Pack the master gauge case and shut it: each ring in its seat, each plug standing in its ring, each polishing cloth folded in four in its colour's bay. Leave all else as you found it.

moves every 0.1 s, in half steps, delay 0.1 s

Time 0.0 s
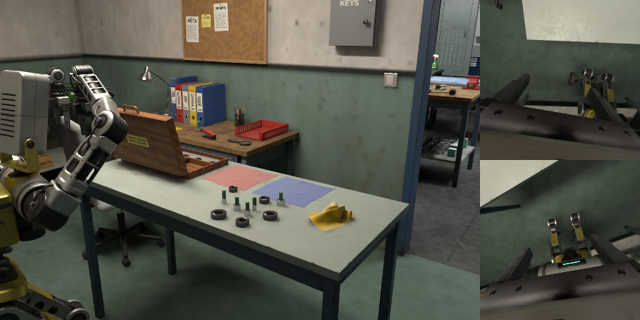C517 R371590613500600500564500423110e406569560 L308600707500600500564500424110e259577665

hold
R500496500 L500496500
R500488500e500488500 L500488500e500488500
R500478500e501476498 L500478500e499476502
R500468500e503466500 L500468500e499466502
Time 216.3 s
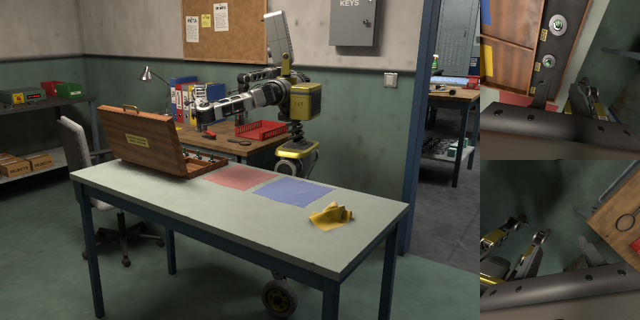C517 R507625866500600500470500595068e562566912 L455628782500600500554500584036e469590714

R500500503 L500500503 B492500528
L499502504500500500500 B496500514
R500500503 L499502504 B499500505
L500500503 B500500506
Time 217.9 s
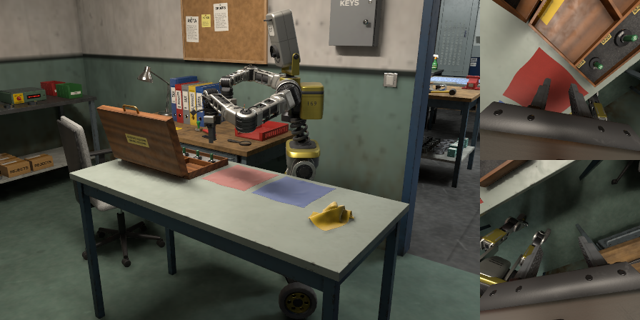C517 R484625831500600500433500575068e518566897 L471628733500600500514500599036e508590678

B498500576
B497500579
L501500498 B497500581
L501500498 B497499582
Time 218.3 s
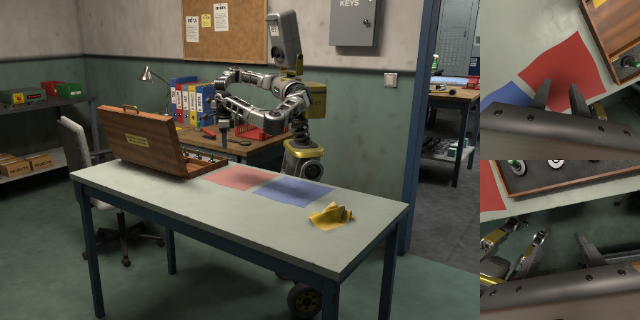C517 R477625805500600500416500554068e490566875 L490628707500600500487500599036e544590663

B498499583
R500500500 B498500583
L500500500500498500500 B497500583
B497500583
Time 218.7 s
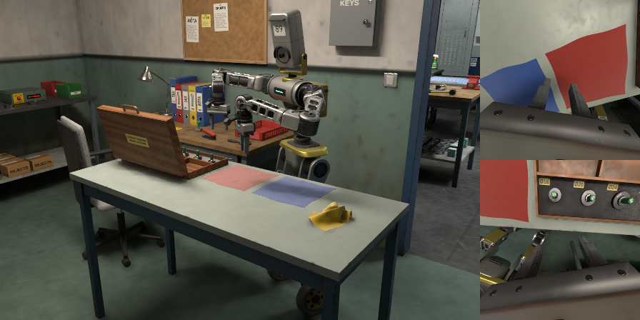C517 R476625779500600500405500531068e471566851 L513628688500600500462500593036e578590659

B497500582
B498500580
B498500577
B498500575
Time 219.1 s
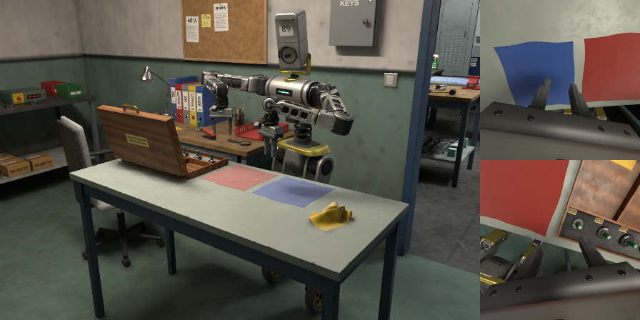C517 R482625755500600500400500507068e459566823 L541628676500600500440500580036e610590664

B497500572
B497500568
B498500564
B498499559
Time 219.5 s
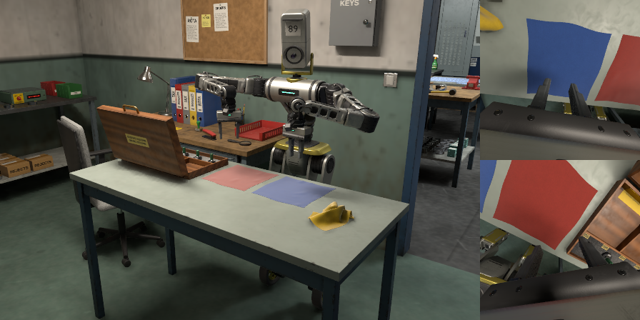C517 R492625736500600500401500486068e455566798 L566628671500600500425500566036e636590674

B498499554
R499500502 B499500549
L497500500 B499500544
B499500538
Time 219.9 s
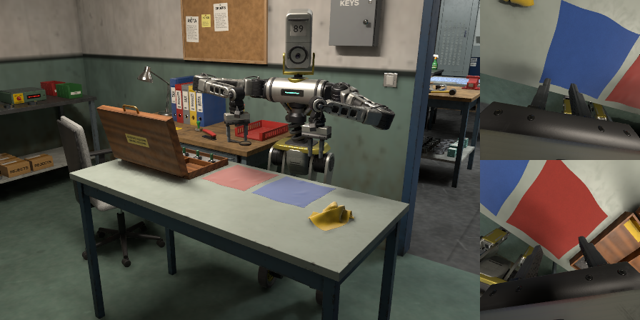C517 R501625724500600500404500471068e455566779 L584628671500600500416500554036e653591684

B499500531
B499500525
L500500500500502500500 B499500519
R499500502 B500500512
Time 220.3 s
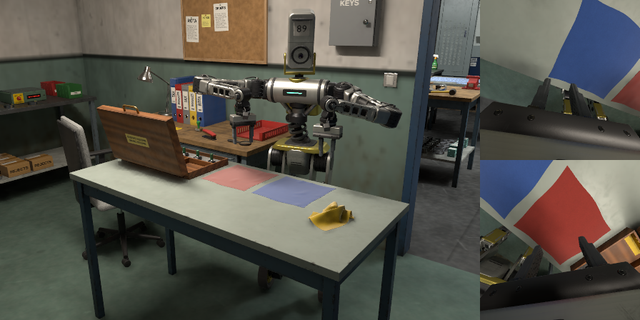C517 R507625718500600500407500463068e456566770 L593628672500600500412500547036e661591691

B500500505
L498500499
hold
hold
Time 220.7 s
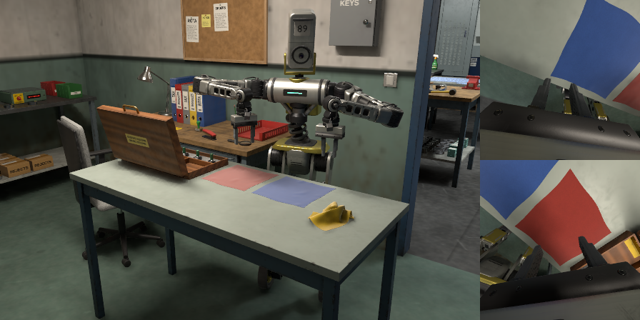C517 R507625717500600500407500462068e457566769 L594628672500600500412500547036e662591692

R507504495500498500503 L498504499500508500500
R515508489500494500495 L494508498500516500500
R522514484500492500500 L491510498500524500500
R524516481500490500489 L490512496500528500500
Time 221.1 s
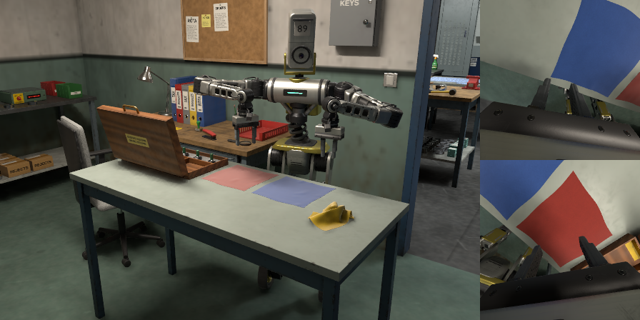C517 R510627715500600500409500459063e458567765 L593629672500600500417500556036e661591691

R525518480500490500500 L488514495500532500500
R527518478500490500497 L487514494500534500500
R528520479500488500500 L488516492500534500500
R527520478500488500496 L490516494500534500500
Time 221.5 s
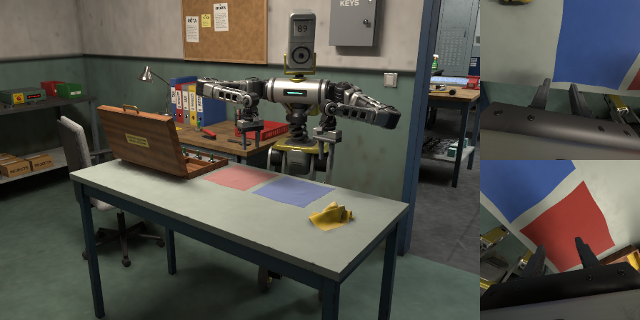C517 R516631711500600500413500451056e462569758 L591633670500600500434500575036e658592690

R527522478500490500500 L487514494500534500500
R528522477498490499496 L487514494500532500500
R528520477498488499500 L487514494500532500500
R528516477500488500496 L487516494500534500500
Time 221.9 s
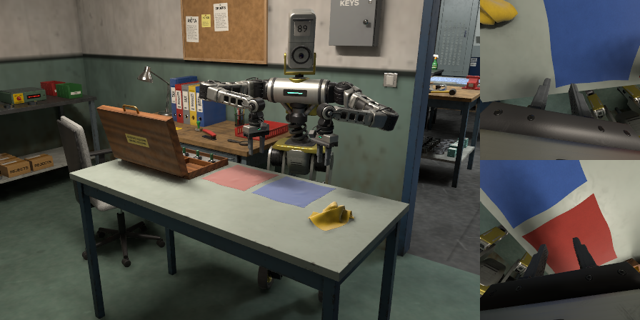C517 R522636706500600500417500444048e467571751 L588636669500600501455499589036e656594689

R527518478500490500500 L485516495499534502500
R525520480500490500497e526504473 L487514497499534502500
R525520480500488500500 L488514495500534500500e490500496
R528518479498488499496 L488514492500532500500
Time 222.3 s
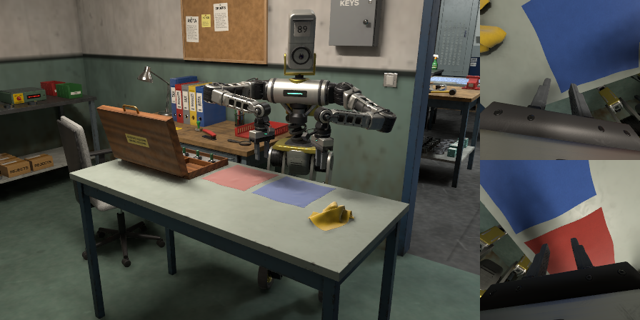C517 R528640701500600501422500437041e472572745 L585639668500600501480499598036e653595689

R528520482498488499500 L487514491500532500500
R530522481499490502500 L487518494500534500500
R530520478499490502500 L485514493500534500500
R527520478500490500500 L488514492500534500500
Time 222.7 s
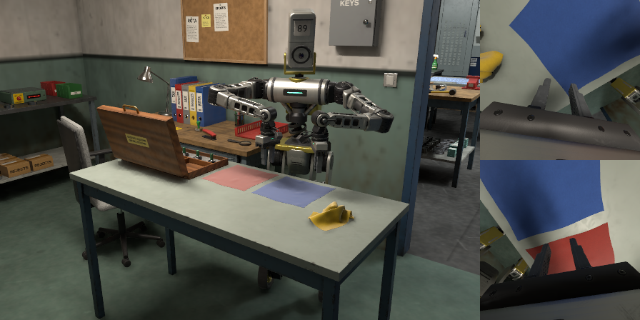C517 R534644697500600500428500431037e479575740 L582643666500600501506499600036e650595688

R524520478500490500500 L488512492500534500500
R525524480500490500503 L488514492500532500500
R523528483500490500500 L487516494499532502500
R520530486498492499496 L488518495499534502500
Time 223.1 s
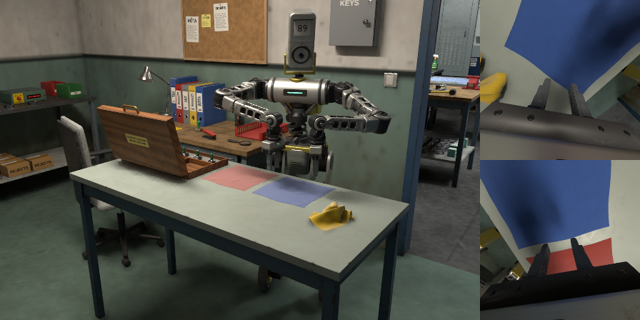C517 R540650692500600500433500425040e485579736 L579646665500600501531499595036e648596687

R515534489498494499500 L487520497500534500500
R509538492500496500500 L487526497500534500500
R504542495 L488534495500534500500
R503542497500498500500 L489542491500532500500
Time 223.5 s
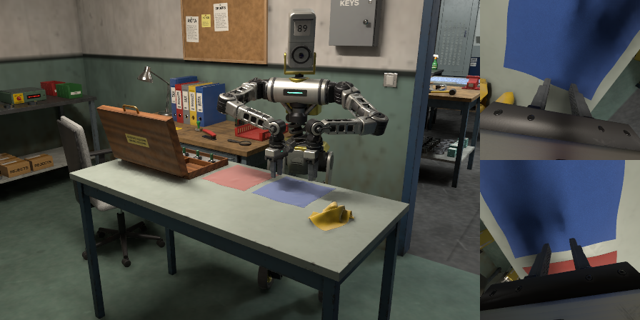C517 R542658690500600500436500423036e488584734 L577652664500600501555499584036e645598687

R501538498 L492552493500522500500
R501530498 L498560499500510500500
R502522501 L502552501
R502516501 L500538500
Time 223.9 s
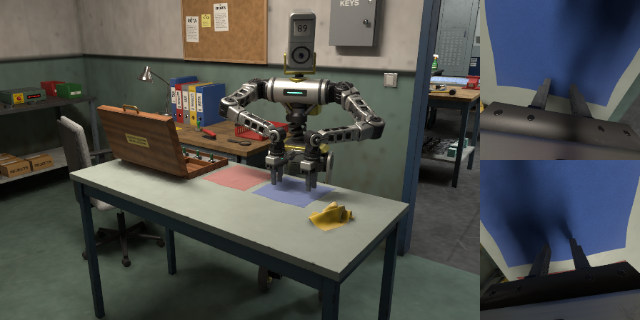C517 R542665690500600500436500423036e490588734 L576663663500600501563499577036e643602688

L500520500497500500500
hold
hold
R500500500 L500500500
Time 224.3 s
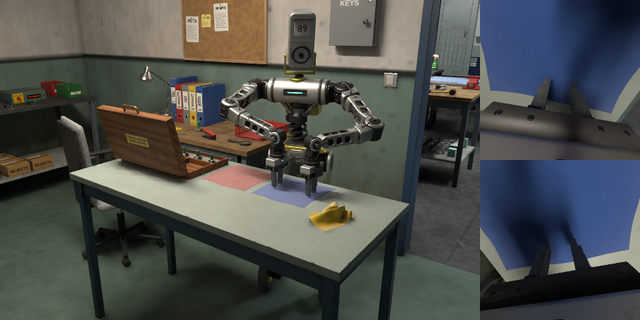C517 R542666690500600500436500423036e490589734 L576666663500600500563500577036e643603688

hold
R500504500 L500502500
R500506500 L500506500
R500506500 L500508500
R500506500 L500506500
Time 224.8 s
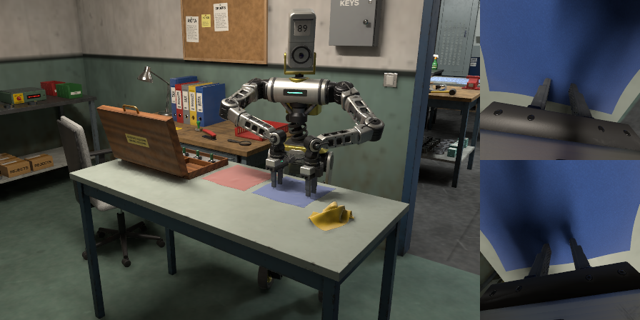C517 R542667690500600500436500423036e490589734 L576667663500600500563500577036e643604689

R500506500 L500506500
R500506500 L500506500
R500508500 L500508500
R500508500500500500494 L500508500500500500495
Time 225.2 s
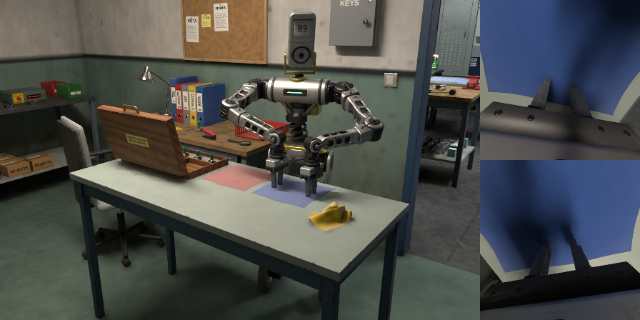C517 R542668690500600500436500423036e490589734 L576667663500600500563500577036e642604689

hold
hold
R498506499
R498506499500500500494 L500508500502500501493
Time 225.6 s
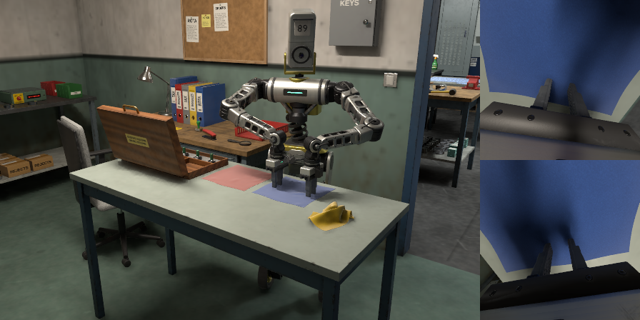C517 R543667690500600500436500423030e490590734 L576667663500600500563500577031e642604689

hold
R500506500500500500493 L500506500500500500494
hold
R500506500500500500494 L501508498501500498493
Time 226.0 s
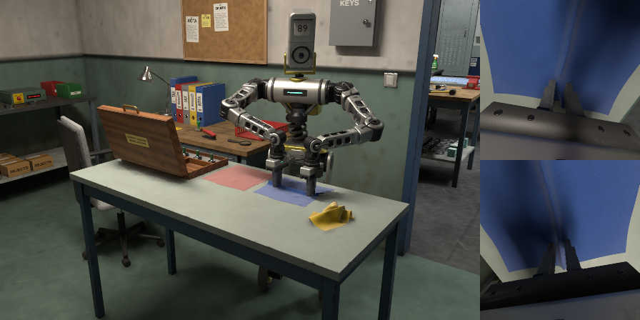C517 R543667690500600500436500423018e490590734 L576667663500600500563500577019e643604689

hold
R499508502500500500496 L501506498500500500496
hold
R497506500502500501495 L503508500500500500495
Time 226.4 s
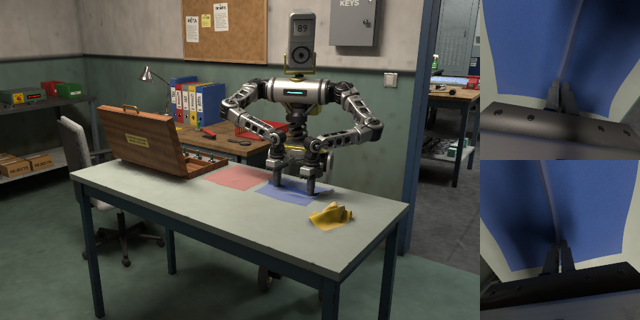C517 R543667690500600499436500423006e490590734 L575667663500600500563500577006e642604689

hold
hold
R499508502
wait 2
R496498499 L501498498
R495488496 L498488496
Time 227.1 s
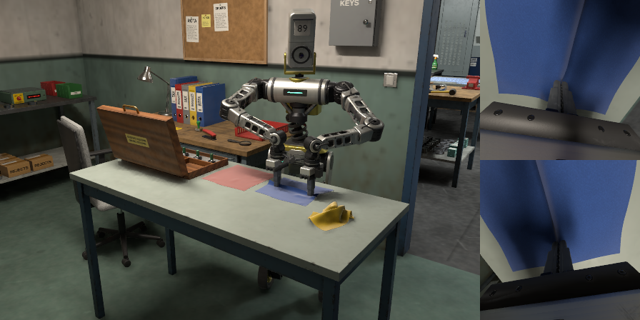C517 R543667690500600500437500423002e490589734 L575667663500600500564500577002e642604689

R494474495 L495474490
R494464495 L495464490
R492462493 L494462492
R494464492 L494464492
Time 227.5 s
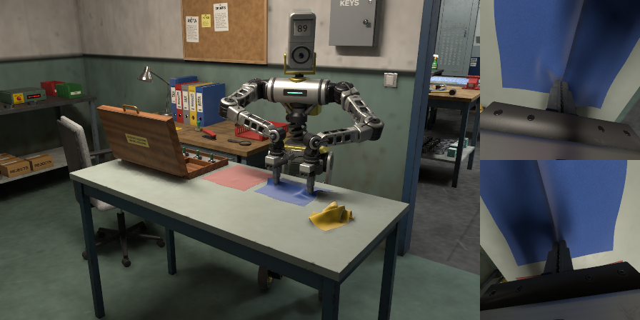C517 R542661689500600500437500423002e489586734 L574661661500600500563500577002e641601687

R495472493 L495472493
R497482497 L498480496
L498492499
R499498502
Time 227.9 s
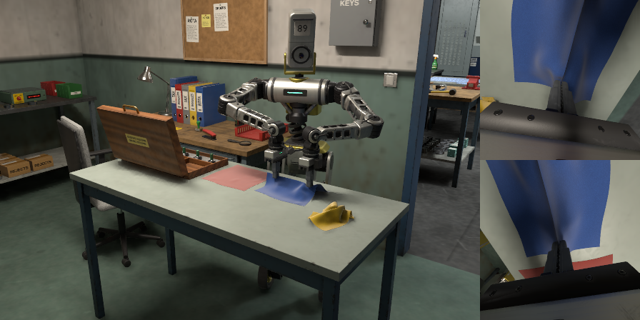C517 R541656688500600500436500423002e488584734 L574656660500600500563500577002e641600687

R499500502
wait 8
R500500500
hold
R500498500 L501498498
R495490496 L498490496
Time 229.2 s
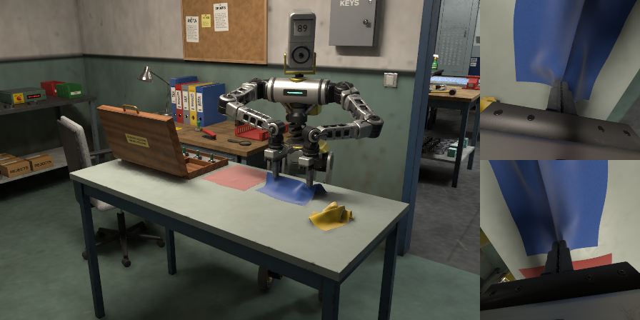C517 R541656688500600500436500423002e488584734 L573656660500600500563500577002e641600687

R494480492 L494480492
R489474488 L494472489
R489470485 L493468486
R489466485 L490464484
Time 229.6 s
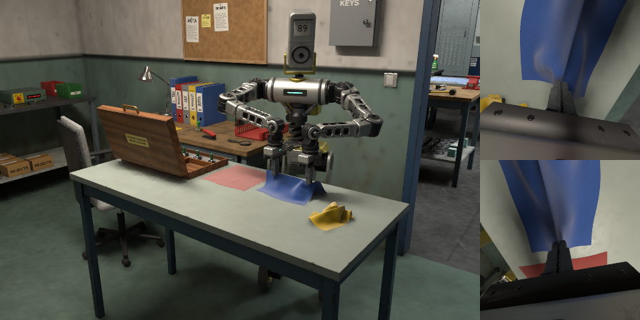C517 R539651686500600500436500423002e488581734 L572651658500600500564500577002e639597685

R489462485 L487462484
R486462485 L486464485
R485464484e497474500 L487466484
R485464484 L487466484
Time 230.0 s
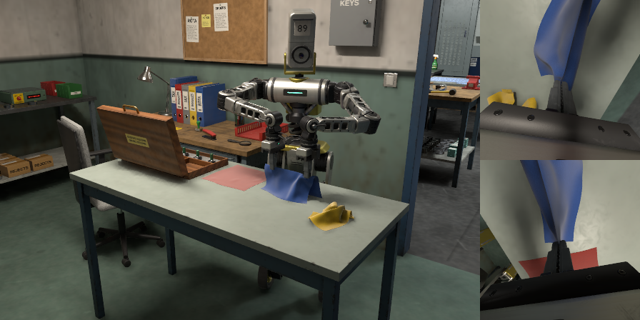C517 R536643682500600500436500423002e487577734 L569643655500600500563500577002e635594684

R489464485 L489464485
R490466487 L490466487
R494472489 L492472488
R494480492 L492478491
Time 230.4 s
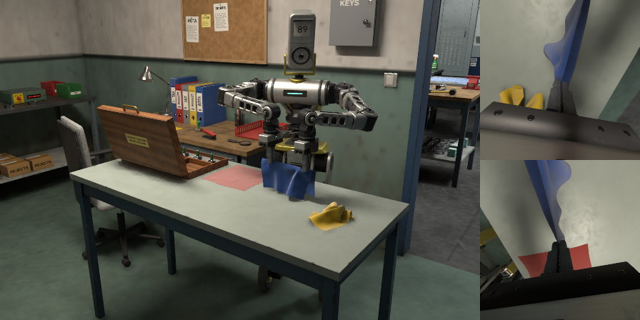C517 R534636679500600500437500423002e488574734 L567637652500600500563500577002e632592683

R495486493 L494484495e494484498
R497492497
L500498500
hold
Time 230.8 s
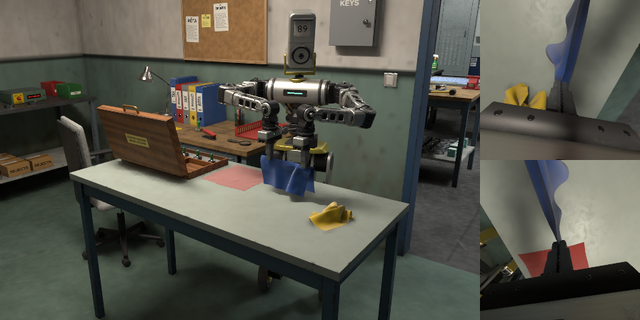C517 R533633678500600500437500423002e488572734 L566633651500600500563500577002e630589682

hold
hold
hold
hold
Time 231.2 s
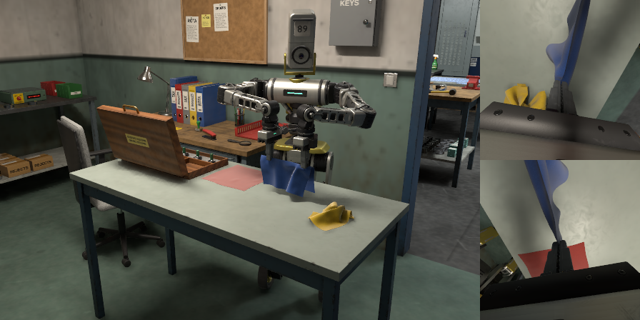C517 R533633678500600500437500423002e488572734 L566633651500600500563500577002e630589682

hold
hold
hold
hold
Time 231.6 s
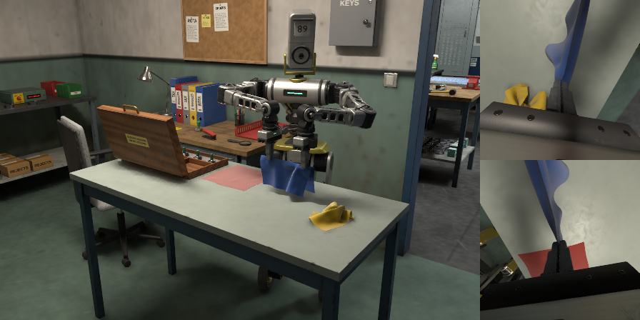C517 R533633678500600500436500423002e488572734 L566633651500600500563500577002e630589682

hold
hold
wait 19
R505506507 L508506507
R510514513 L514512515
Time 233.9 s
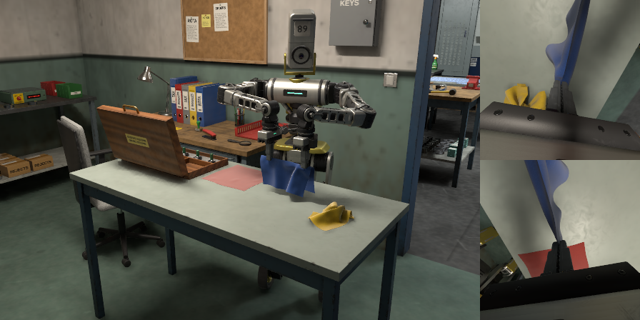C517 R533633678500600500436500423002e488572734 L566633651500600500563500577002e631589682

R514520517 L519518521
R519522521 L522522524
R521526528 L523526525
R522528532 L522528527
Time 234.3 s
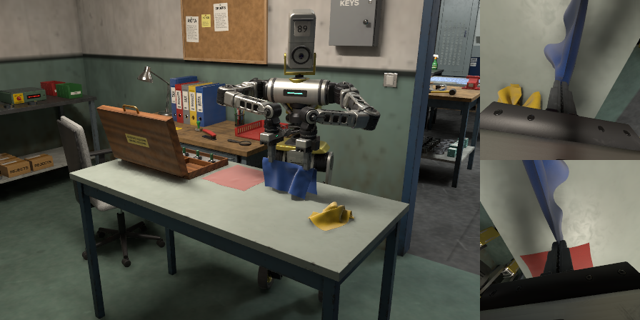C517 R537637682500600500436500423002e487575734 L570637656500600500563500577002e638592684

R522526532 L523528528
R524526531 L523524528
R522526530 L523524528
R522524527 L523526528
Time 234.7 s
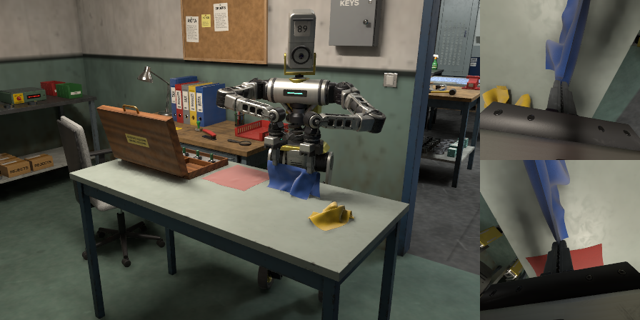C517 R542643689500600500436500423002e487578734 L575643662499600500563500577002e644595686

R523526525e504506498 L525526527
R522530527 L524528524
R520530525 L522528524
R519528524 L520528525
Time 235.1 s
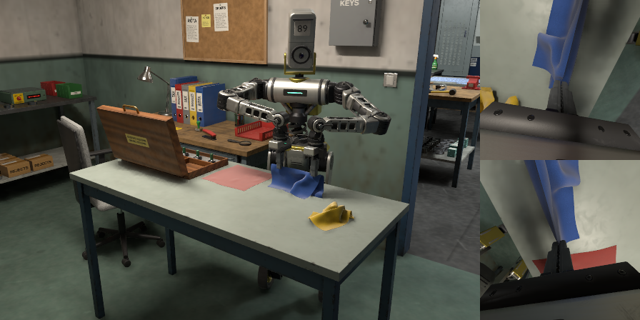C517 R547650695500600500437500423002e488580734 L580649668500600500563500577002e650598688

R517528526 L520528525
R519530527 L522530524
R519530527 L520530525
R519528527 L520532525
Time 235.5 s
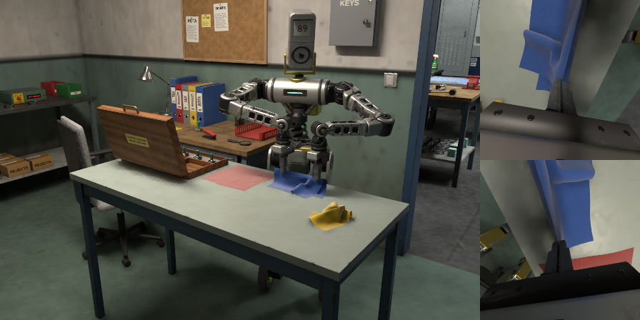C517 R551656701500600500437500423002e489584733 L585656674500600500563500577002e655600691

R519530527 L520532525
R517530526 L520528525
R517526526 L519522524
R517520523 L519518521
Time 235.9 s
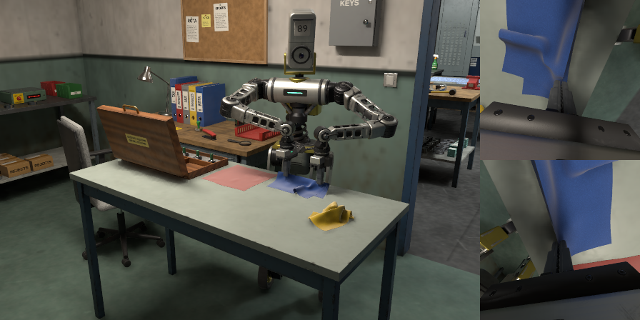C517 R555662706500600500436500423002e492588733 L589662680500600500563500577002e660602694

R516516519 L514514517
R510510513 L511512512
R503506505 L505506507
Re501494498 L503502503
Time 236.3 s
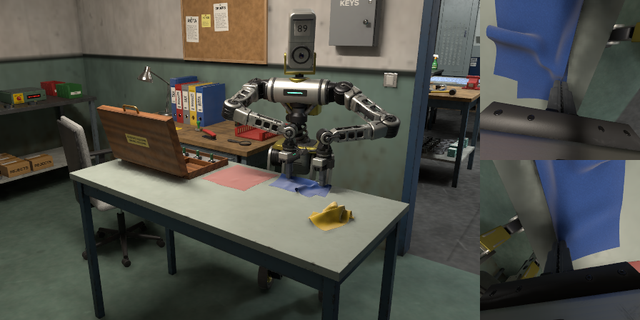C517 R558665710500600500437500423002e493590733 L592665683500600500563500577002e662602696

R500500500
hold
hold
R500500500500500500514 L500500500500500500514
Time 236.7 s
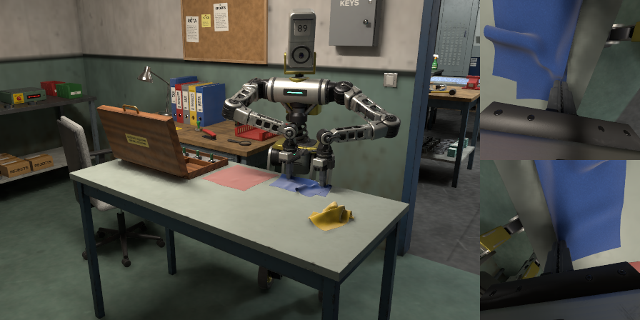C517 R558665710500600500437500423002e493589732 L592665683500600500563500577002e662602696

R500500500500500500508 L500500500500500500508
hold
hold
R500500500500500500510 L498500499500500500510
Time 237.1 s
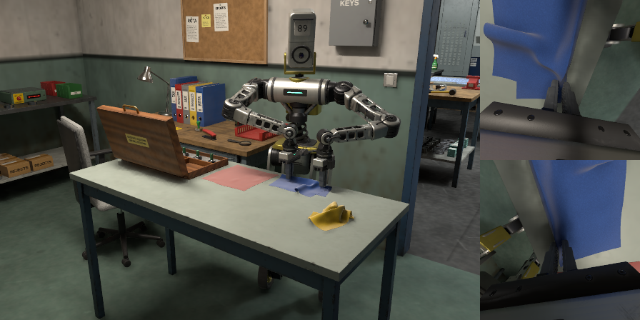C517 R558665710500600500437500423010e493589732 L592665683500600500563500577010e663602696

hold
hold
hold
R500500500500500500504 L500500500500500500505
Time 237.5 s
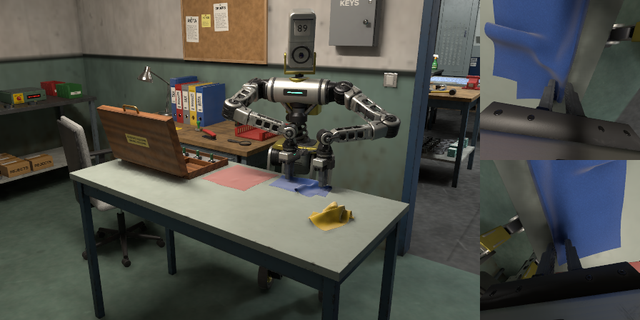C517 R558666710500600500437500423020e493589732 L592665683500600500563500577020e662602696

hold
R500496500 L500496500
R499484502 L502486501
R497470503 L503474500
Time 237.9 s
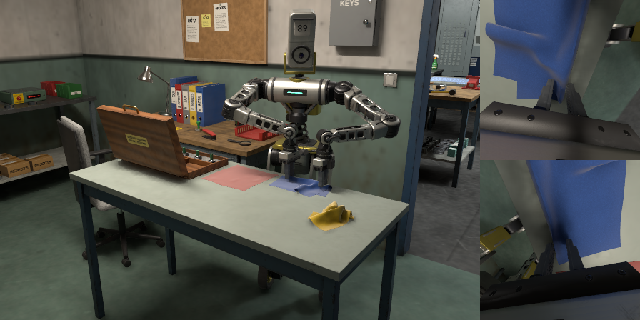C517 R558665710500600500437500423024e493589732 L592664683500600500563500577025e662602696

R498458506 L501462498
R496450505500502500500 L501454498
R490446502500506500500 L503452497501496498500
R482446503500510500500 L502452491501492498500
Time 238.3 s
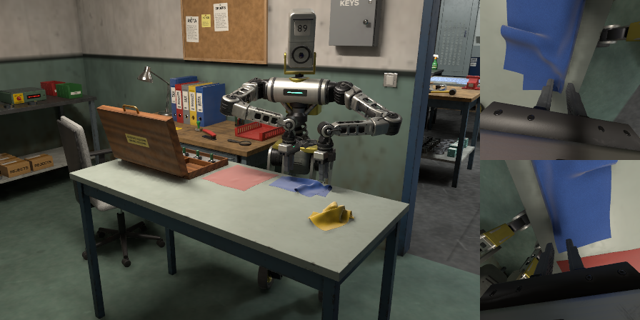C517 R557653711500600500435500424024e490583733 L592654683500600500562500578025e663598695

R475448502501516498500 L500452487500488500500
R470450504502520501500 L502452483500484500500
R466450502502522501500e470466516 L503454479498482499500
R462448499500524500500e466464521 L504458477500480500500e497492495
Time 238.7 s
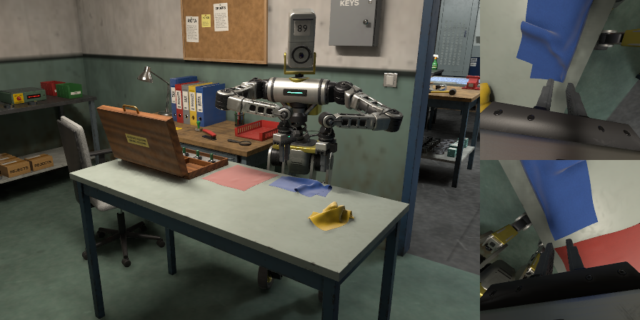C517 R551642711500600500425500434024e484576736 L593644679500600500553500585025e663595694

R460450500500524500500 L501458474500478500500e497480492
R463454503500524500500 L501460474500478500500
R466460502500522500500 L501464477500480500500
R470466501500518500500 L503470481500482500500
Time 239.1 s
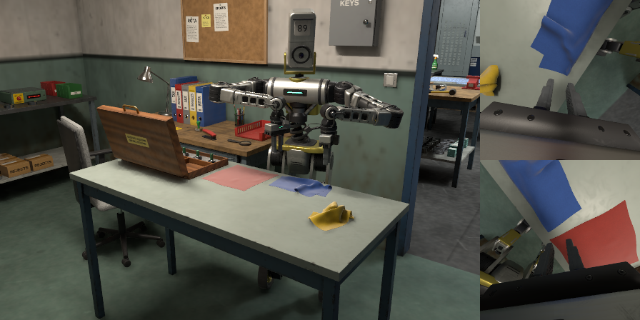C517 R542632712500600499414500449024e477570741 L593635674500600500539500592025e662591692

R479474500502514501500 L502476483500486500500
R486482501502510501500 L502482489500490500500
R493492499 L502490494
R497498500500502500500
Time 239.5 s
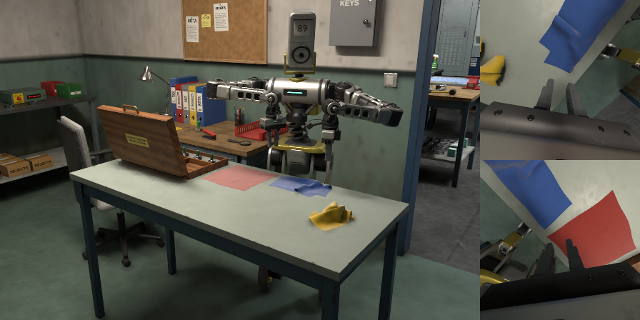C517 R539628712500600500410500455024e475568743 L594631671500600500532500595025e662590691

hold
hold
L496506499500492500500
L491510498500486500505
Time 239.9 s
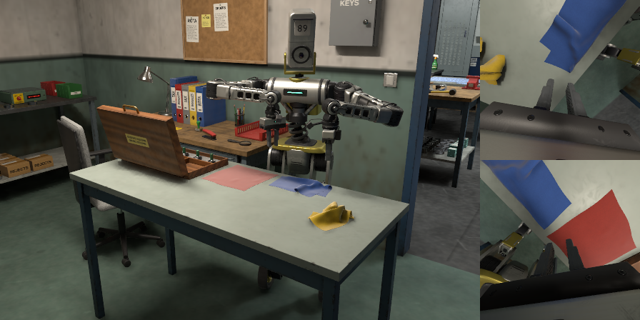C517 R539627712500600500410500456024e474568744 L594631671500600500531500595025e662590691

L487512497500480500500
L483512496500476500500
L481516494500472500500
L481518494500472500500
